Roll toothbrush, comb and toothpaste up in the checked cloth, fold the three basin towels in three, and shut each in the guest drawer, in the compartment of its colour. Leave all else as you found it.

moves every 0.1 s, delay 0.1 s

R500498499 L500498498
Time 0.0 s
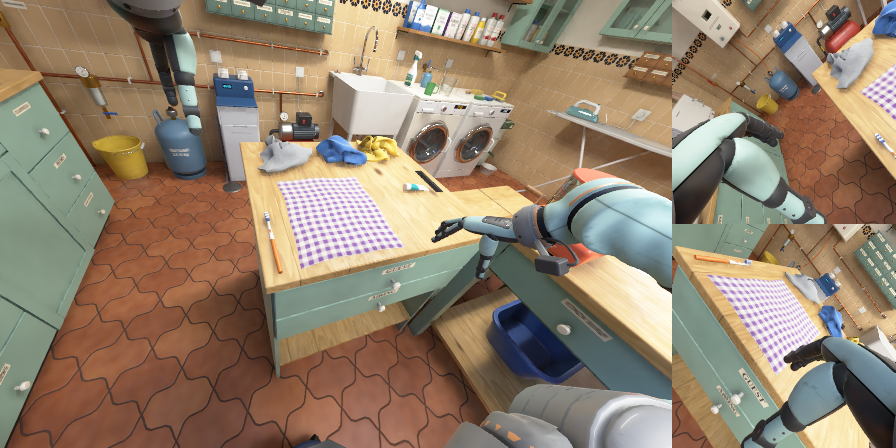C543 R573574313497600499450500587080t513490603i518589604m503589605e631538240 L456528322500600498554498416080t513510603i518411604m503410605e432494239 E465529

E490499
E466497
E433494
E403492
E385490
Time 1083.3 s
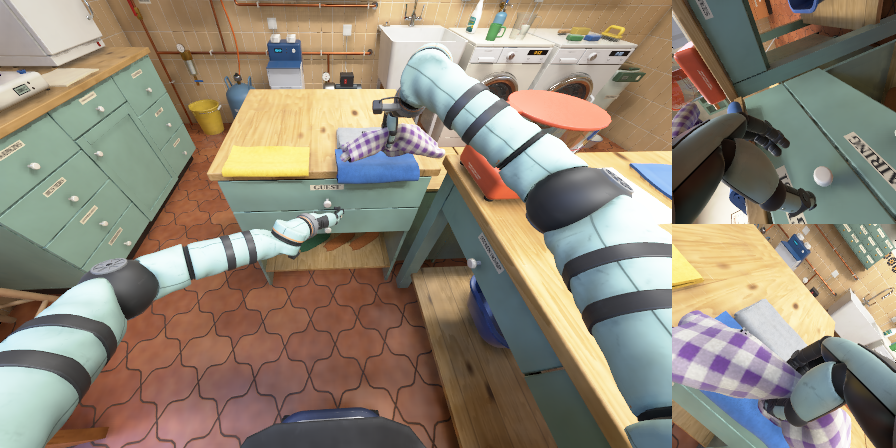C550 R536575378497600500501500600014t512526604i518553605m504554605e576548296 L496625368493544590400502491053t512493605i518428605m503428605e420581283 E497534

hold
hold
hold
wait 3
L499497499
hold
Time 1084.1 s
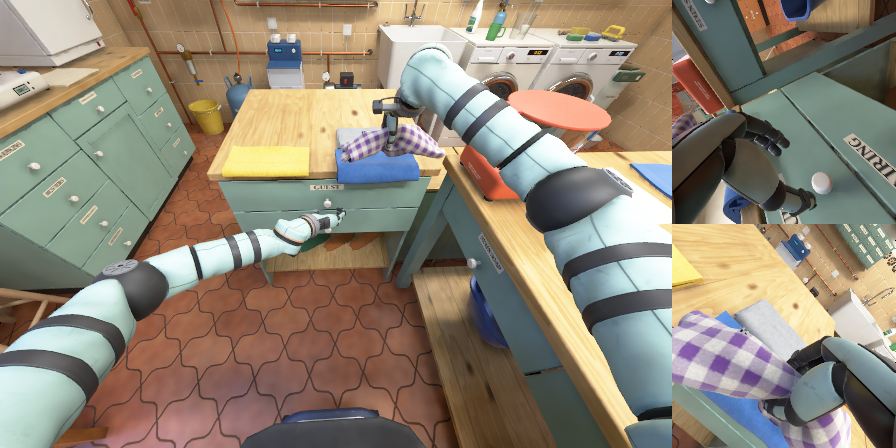C550 R536575378497600500501500600014t512526604i518553605m504554605e576548296 L497626369496542591400500495053t512493605i518428605m503428605e423582283 E497534

hold
L500498498
hold
L499500504
L499504515
L499506521
L498507522
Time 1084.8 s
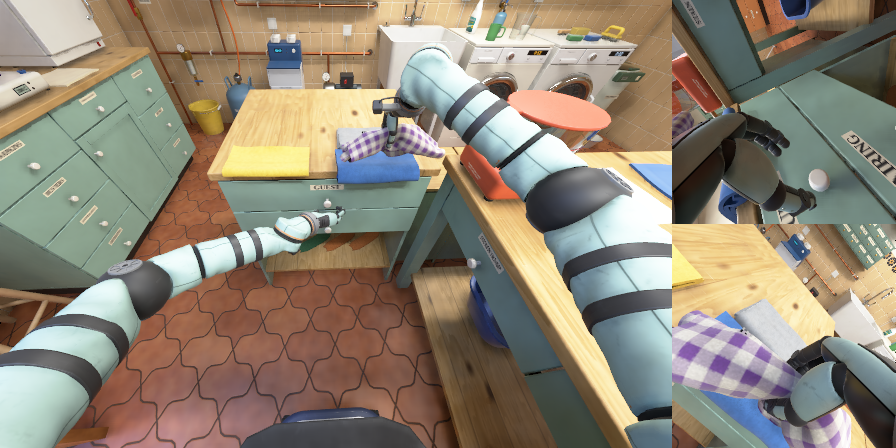C550 R536575378497600500501500600014t512526604i518553605m504554605e576549296 L497627372496542591400500495053t512493605i518428605m503428605e425583284 E497534

L498507523501500501500
L498506523
L498506515500499500500
hold
L499499498
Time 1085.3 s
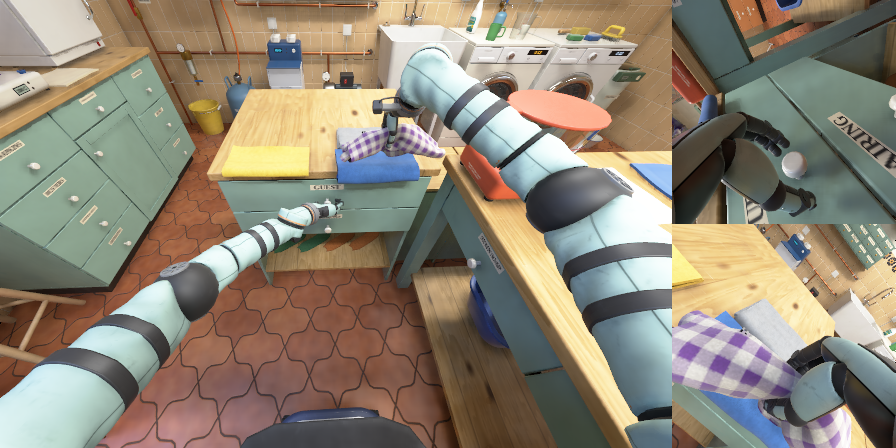C550 R536575378497600500501500600014t512526604i518553605m504554605e576548296 L496632385495541591400500495053t512493605i518428605m503428605e444585284 E497534

hold
Lt500496500i500505500m500505500
hold
hold
Lt500500499i500501500m500501500
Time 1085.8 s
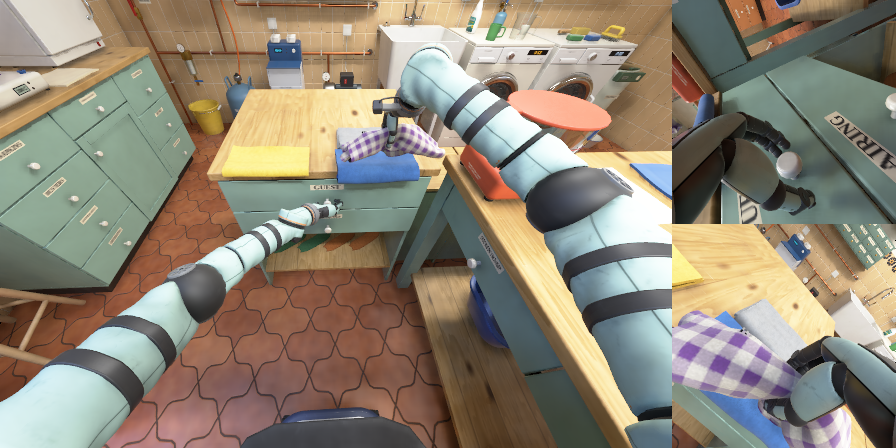C550 R536575378497600500501500600014t512526604i518553605m504554605e576548296 L496633385495541591400500494048t513491605i518431605m503431605e445586284 E497534

Lt500494500i500504500m500502500
Lt500499500i500501500m500501500
Lt500495500i500505500m500505500
Lt500496500i500504500m500505500
Lt500492499i500506499m500502500
Lt500499500i500502500m500501500
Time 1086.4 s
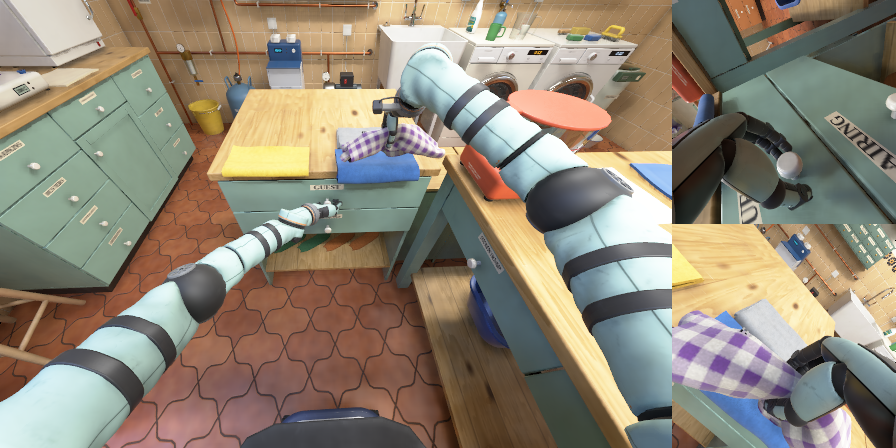C550 R536575378497600500501500600014t512526604i518553605m504554605e576548296 L496633385495541591400500494037t513486605i518436605m503436605e445586284 E497534

Lt500494499i500504499m500502499
Lt501487497i499509498m500506499
Lt500496500i500504500m500504500
Lt500499501i500498501m500504501
Lt500499500i500501500m500499500
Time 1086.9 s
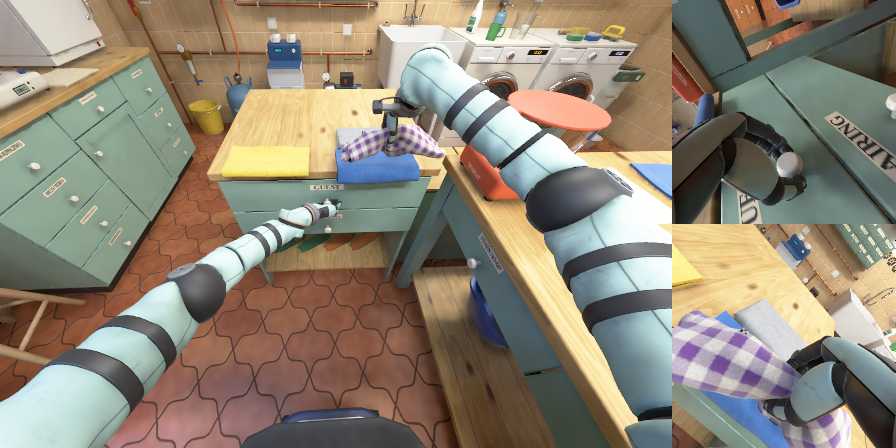C550 R536575378497600500501500600014t512526604i518553605m504554605e576548296 L496633385495541591400500494023t513477603i518442605m503441604e445586284 E497534

Lt501486496i500509498m500503499
Lt503473490i499519494m500509497
Lt502476491
Lt502480493i499516495m500506498
Lt502485495i500513497m500501500
Lt503477490i500520493m501504499
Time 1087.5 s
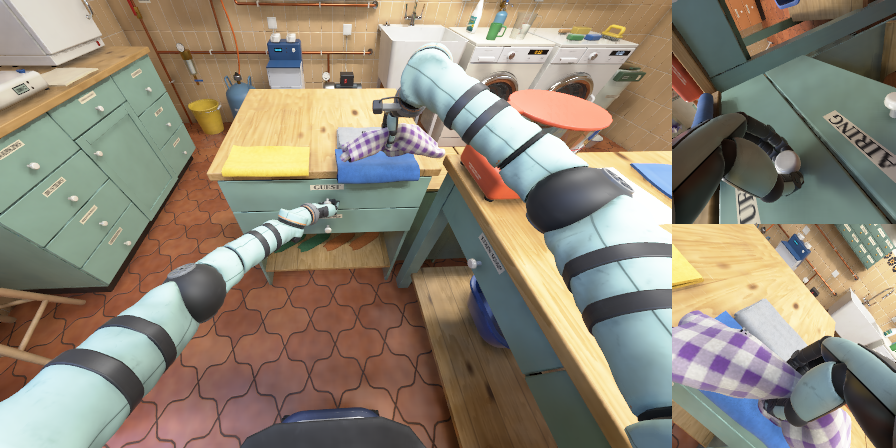C550 R536575378497600500501500600014t512526604i518553605m504554605e576548296 L496633385495541591400500494015t512473603i517443605m503447603e445585283 E497534

Lt504474488i499521492m501505498
Lt504472487i498523492m501507498
Li498523491
hold
Lt504472487
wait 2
L501495488
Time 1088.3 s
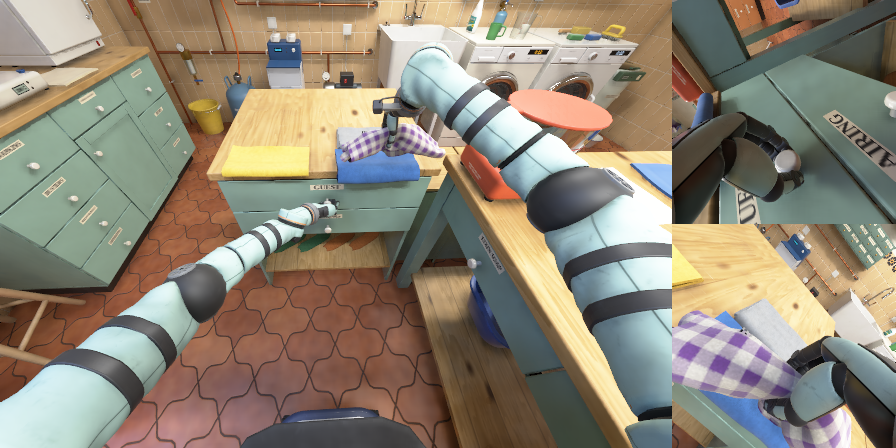C550 R536575378497600500501500600014t512526604i518553605m504554605e576548296 L496633385495541591400500494013t513472603i518444605m504448604e445585283 E497534

L502496481
L502496478
L502496479
L502496480
L502497480
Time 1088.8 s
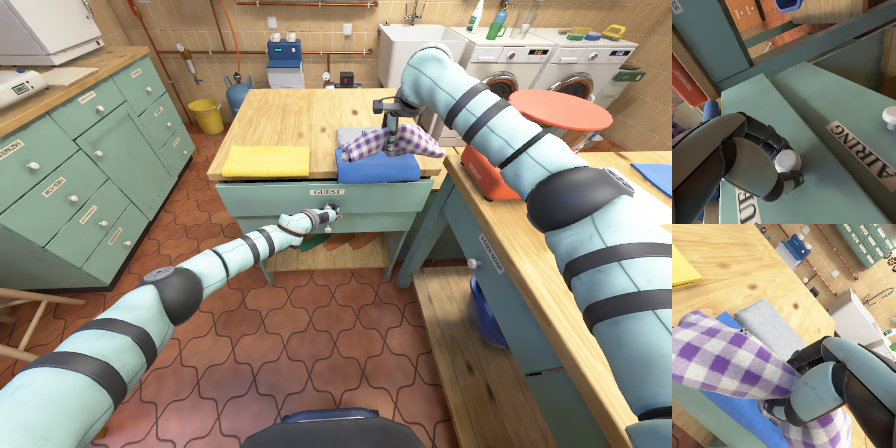C550 R536575378497600500501500600014t512526604i518553605m504554605e577548296 L496633379494541591400500494013t513472603i518444605m504449604e434587282 E497534

L503497480
L503496479
L502496479e488498499
L502496480
L502496481
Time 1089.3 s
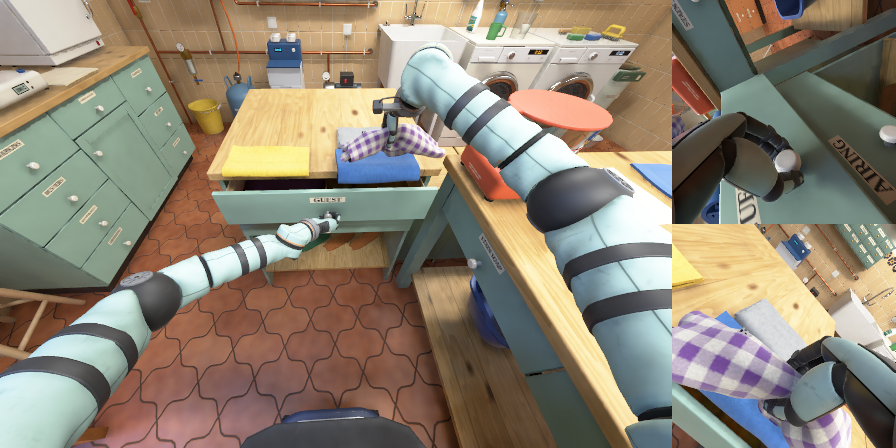C550 R536575378497600500501500600014t512526604i518553605m504554605e577548296 L497633369494541591400500494013t513472603i518444605m504449604e426587281 E497534

L503496481
L503496487
L502496493
hold
hold
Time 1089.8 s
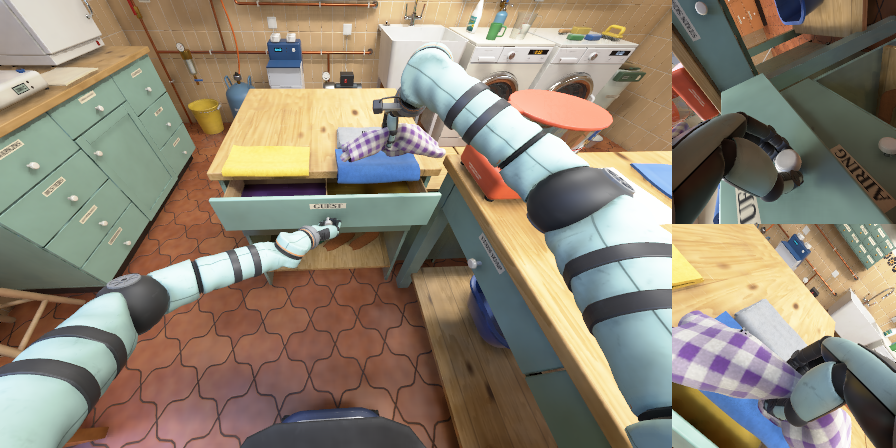C550 R536575378497600500501500600014t512526604i518553605m504554605e577548296 L497633364495541591400500494012t512472603i518444605m504449604e422587280 E497534

hold
L502496485
L502495474
L502495469
L503496469t505473487m500506497
L504497469
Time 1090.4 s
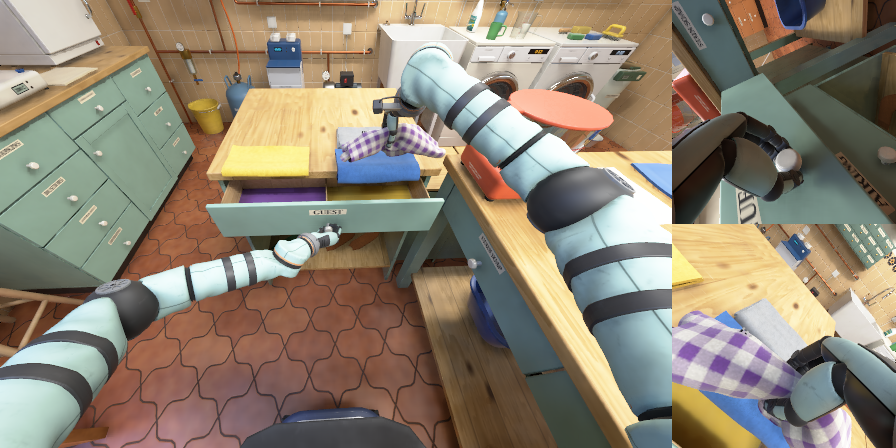C550 R536575377497600500501500600014t512526604i518553605m504554605e577548295 L497632356495541591400500494012t513471603i518444605m504449604e417589277 E497534

L504497470
L503497471
L503497471
L503497471
L503497470e494505493
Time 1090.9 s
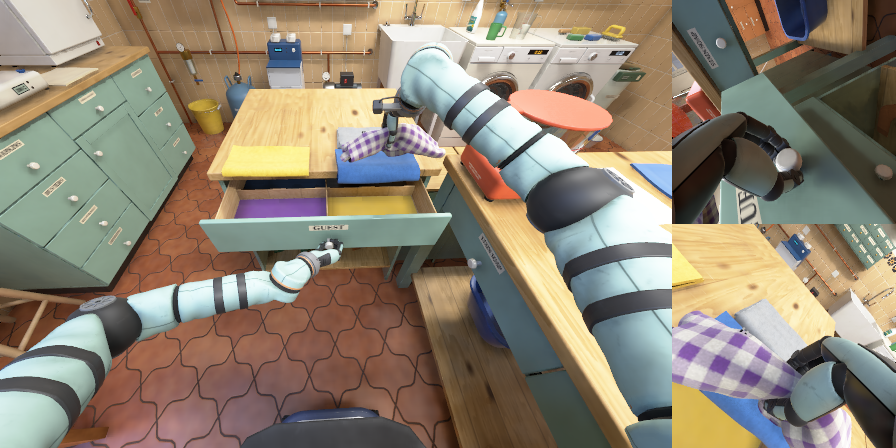C550 R536575378497600500501500600014t512526604i518553605m504554605e577548296 L498632342495541591400500494011t513471603i518445605m504450603e412593272 E497534

L503497470
L503497470
L502497469
L502497469
L502497470
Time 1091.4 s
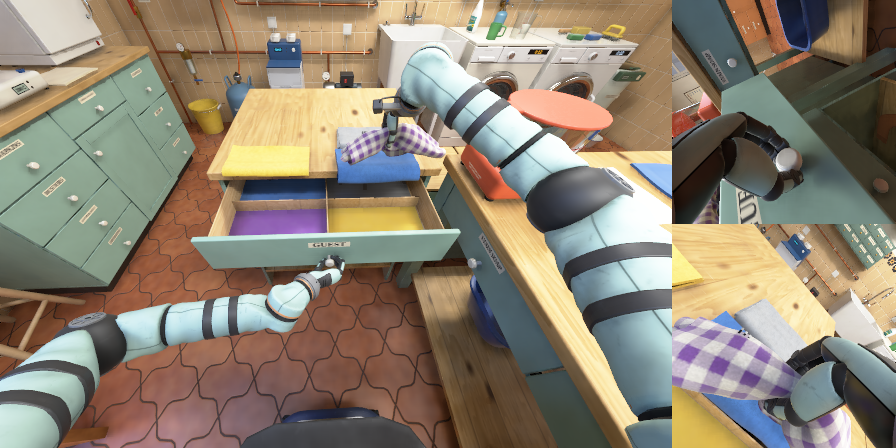C550 R536575378497600500501500600014t512526604i518553605m504554605e577548296 L498632327495541591400500494010t513471603i518445605m504450603e408596267 E497534

L502497472
L501497481
L501497491
Lt504477489
hold
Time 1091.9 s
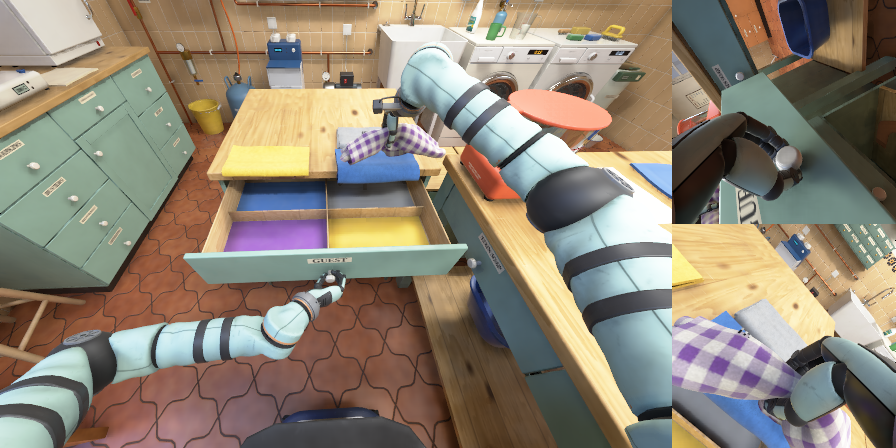C550 R536575378497600500501500600014t512526604i518553605m504554605e576548296 L498632318495541591400500494008t513469603i518447604m504450603e406600262 E497534

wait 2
L501498491
L501498487e499500498
L501498484
L501497485
hold
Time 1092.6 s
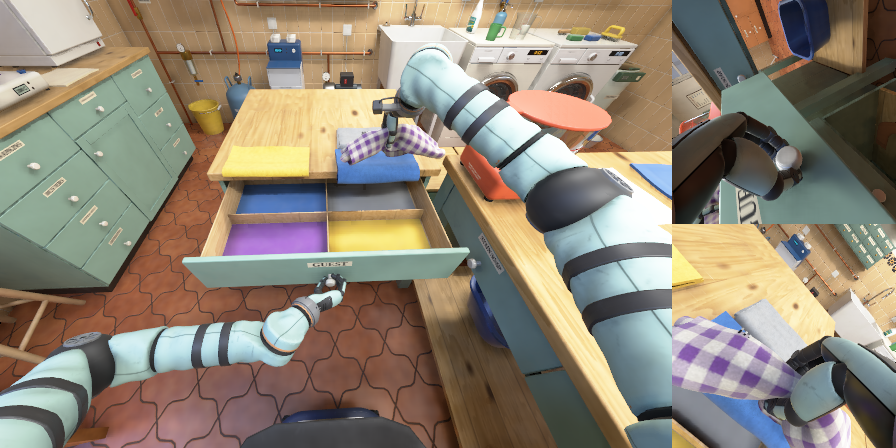C550 R536575378497600500501500600014t512526604i518553605m504554605e576548296 L498632315495541591400500494008t513469603i518447604m504450603e406600261 E497534

hold
hold
L501498491
L502498485
L502498482
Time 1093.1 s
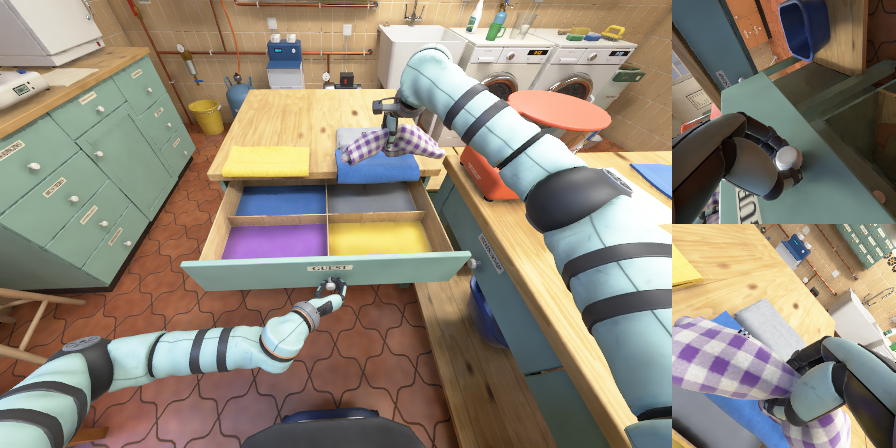C550 R536575378497600500501500600014t512526604i518553605m504554605e576549296 L499632312495541591400500494008t513469603i518448604m504450602e405601260 E497534

L502498484
L501498489
L501498494
hold
Li499516494
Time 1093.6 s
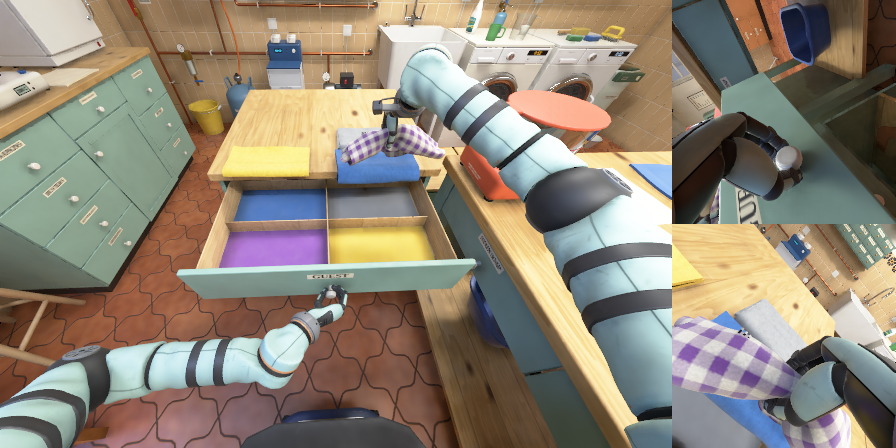C550 R536575378497600500501500600014t512526604i518552605m504554605e576549296 L499632308495541591400500494007t513469603i517449604m504450602e405603257 E497534

L501498496
L501499491
L501499486
L501499484
L501499485
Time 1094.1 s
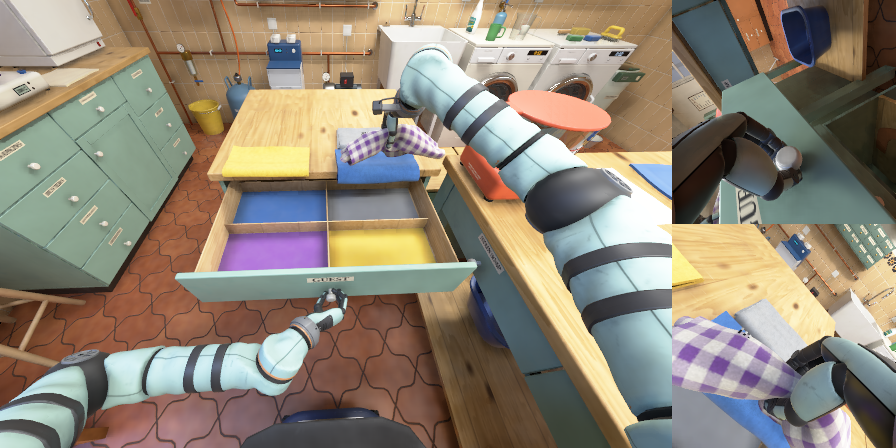C550 R536575378497600500501500600014t512526604i518552605m504554605e576549296 L499632305495541591400500495007t513469603i516449604m504450603e405604256 E497534

L500499489
L500499494
hold
Lt504477489i501517492
L500499496
L501499492
L501499487e500502498
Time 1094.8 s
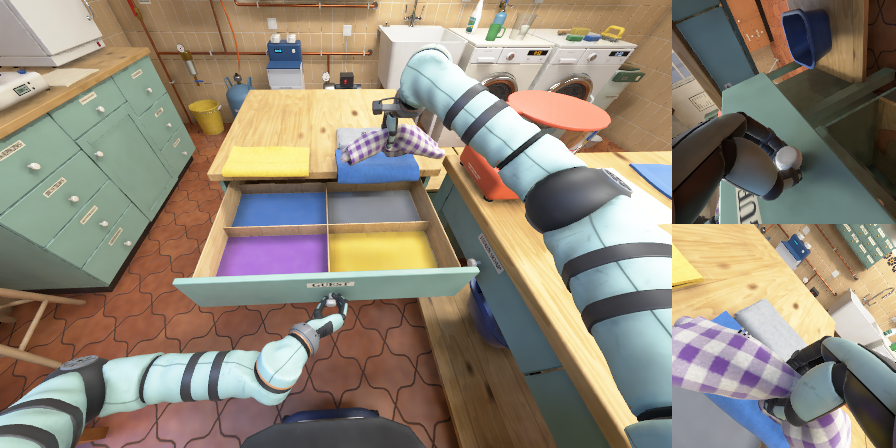C550 R536575378497600500501500600014t512526604i518552605m504554605e576549296 L499632302495541591400500495007t513469603i516449604m504450603e404605254 E497534

L501499484
L501500485
hold
hold
L500500496
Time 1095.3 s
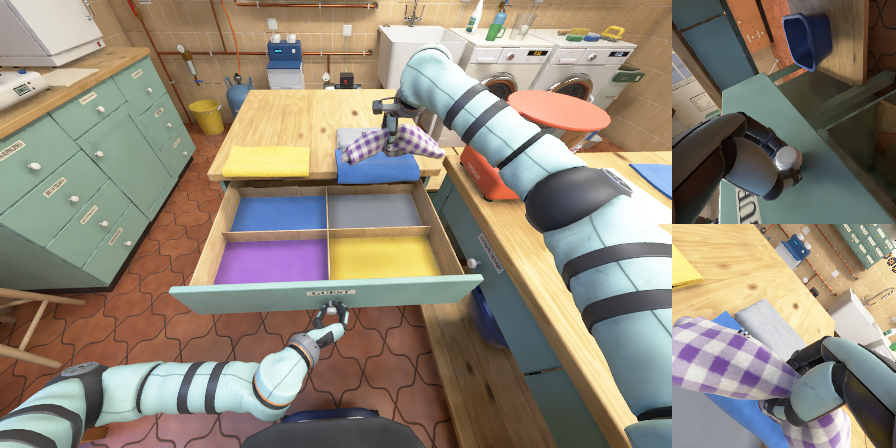C550 R536575378497600500501500600014t512526604i518552605m504554605e576549296 L499632297495541591400500495006t513469603i516449604m504450602e404606252 E497534

hold
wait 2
L501500492
L502500487
L502500484
L502500485
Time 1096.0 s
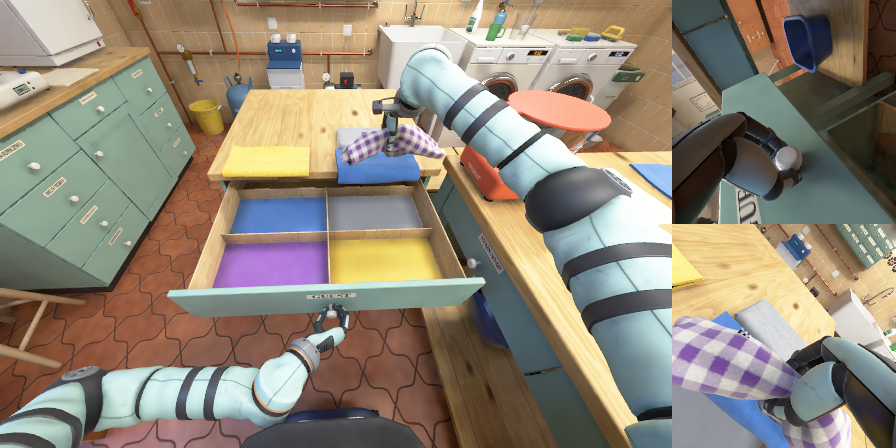C550 R536575378497600500501500600014t512526604i518552605m504554605e576549296 L499632295495541591400500495006t513469603i516450604m504450602e405607251 E497534

L501500489
hold
hold
hold
L501499491
L502498486t503477489i501516493m500505498
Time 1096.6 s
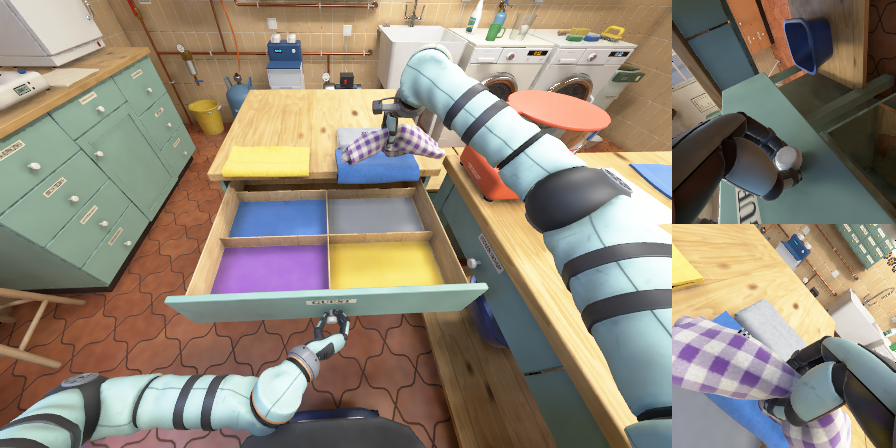C550 R536575378497600500501500600014t512526604i518552605m504554605e576549296 L499632292495541591400500495006t513469603i516450604m504450602e404608249 E497534

L502498484
L502498485
Lt505477490i497516494m500503500
L501500494
hold
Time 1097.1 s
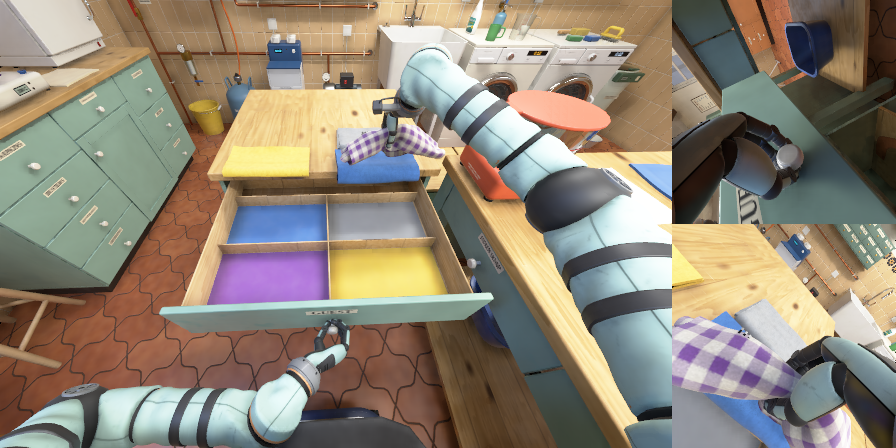C550 R536575378497600500501500600014t512526604i518552605m504554605e576549296 L500632287495541591400500494000t511466602i521451603m504456600e405610246 E497534

L501499497t506478489i497518492
hold
Lt506479490i498518492m500501500
Lt503490496i498509497
Lt499500500i498500500m500499500
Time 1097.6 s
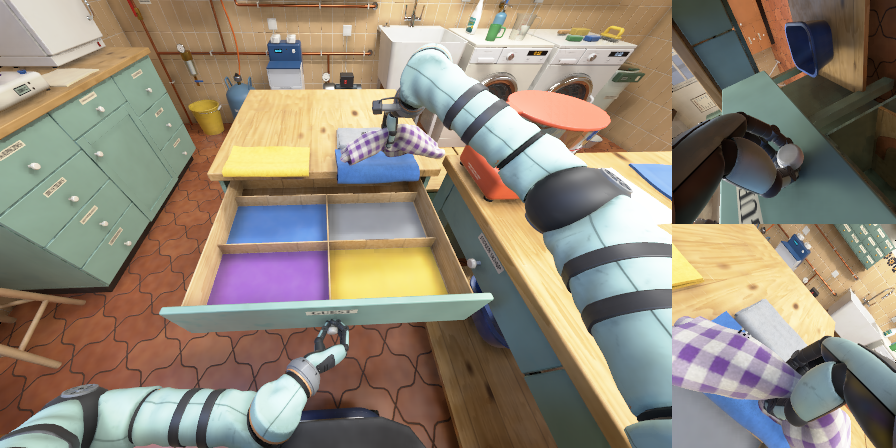C550 R536575378497600500501500600014t512526604i518552605m504554605e576549296 L500632287495541591400500494000t512466602i524451604m504457600e405610245 E497534

Lt498501500i496498500m500498501
Lt499502500i499498500m500497501
Li499498500m500497501
Lt501500500i499500500m500498501
Lt501507500i499494500m500491501
L500499497t502515501i499488500m500485503
